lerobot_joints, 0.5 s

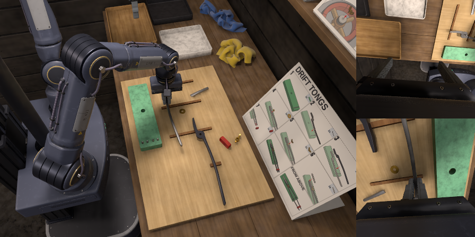R joints -51 47 -22 90 -1 57 129, 432 51 69, 0 0 -100, -100 8 0, 8. L joints 5 1 -1 84 -20 93 -8, 378 361 288, 0 0 -100, 0 -100 0, 110. Torso joints 430. Base. Camera 295 -640 927, 15 56 -81, 97 -25 1
{"right_j1.pos": -51.1, "right_j2.pos": 47.1, "right_j3.pos": -21.9, "right_j4.pos": 89.7, "right_j5.pos": -0.6, "right_j6.pos": 56.8, "right_j7.pos": 129.0, "right_grip.pos": 7, "left_j1.pos": 5.1, "left_j2.pos": 1.3, "left_j3.pos": -1.3, "left_j4.pos": 83.5, "left_j5.pos": -19.9, "left_j6.pos": 92.7, "left_j7.pos": -7.8, "left_grip.pos": 100, "t1.pos": 430.0, "forward.pos": 0.0, "left.pos": 0.0, "turn_left.pos": 0.0}

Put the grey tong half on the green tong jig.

{"right_j1.pos": -55.3, "right_j2.pos": 39.1, "right_j3.pos": -23.7, "right_j4.pos": 101.7, "right_j5.pos": -2.1, "right_j6.pos": 53.4, "right_j7.pos": 131.1, "right_grip.pos": 0, "left_j1.pos": 5.1, "left_j2.pos": 1.3, "left_j3.pos": -1.3, "left_j4.pos": 83.6, "left_j5.pos": -19.9, "left_j6.pos": 92.6, "left_j7.pos": -7.8, "left_grip.pos": 100, "t1.pos": 430.1, "forward.pos": 0.0, "left.pos": 0.1, "turn_left.pos": 0.0}
